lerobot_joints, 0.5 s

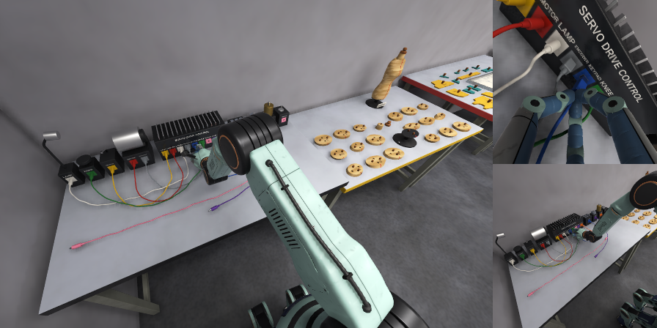R joints -13 52 91 8 -41 63, 728 158 48, 92 13 -36, 25 -91 32, 0, tips 0 -8 147, 7 4 147, -7 5 146. Torso joints 255. Base. Camera 47 181 681, 62 -24 -75, -37 -93 0
{"j1.pos": -13.1, "j2.pos": 52.4, "j3.pos": 91.0, "j4.pos": 8.4, "j5.pos": -41.1, "j6.pos": 63.4, "grip.pos": 0, "thumb_x.pos": 0.0, "thumb_y.pos": -7.8, "thumb_z.pos": 146.5, "index_x.pos": 6.8, "index_y.pos": 3.6, "index_z.pos": 146.7, "middle_x.pos": -6.8, "middle_y.pos": 4.8, "middle_z.pos": 146.4, "t1.pos": 254.9, "forward.pos": 0.0, "left.pos": 0.0, "turn_left.pos": 0.0}

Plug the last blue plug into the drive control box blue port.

{"j1.pos": -13.1, "j2.pos": 52.8, "j3.pos": 90.0, "j4.pos": 8.5, "j5.pos": -40.7, "j6.pos": 63.3, "grip.pos": 0, "thumb_x.pos": 0.0, "thumb_y.pos": -1.8, "thumb_z.pos": 143.2, "index_x.pos": 6.5, "index_y.pos": 3.3, "index_z.pos": 145.9, "middle_x.pos": 4.5, "middle_y.pos": -1.9, "middle_z.pos": 139.7, "t1.pos": 254.9, "forward.pos": 0.0, "left.pos": 0.0, "turn_left.pos": 0.0}
